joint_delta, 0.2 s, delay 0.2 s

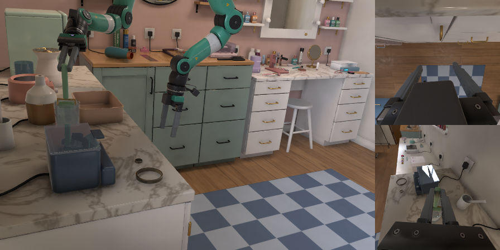R joints -37 21 76 -145 44 -40, 395 220 1125, 38 79 -48, 90 -44 0, 15. L joints -4 -43 100 -1 -49 4, 34 199 875, 15 0 -99, 0 -100 0, 80. Torso joints 599. Base. Camera 602 1260 1349, -49 -80 -35, -86 50 7

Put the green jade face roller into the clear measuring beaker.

R499520323628380337493 L492500500499500509500 B500500500
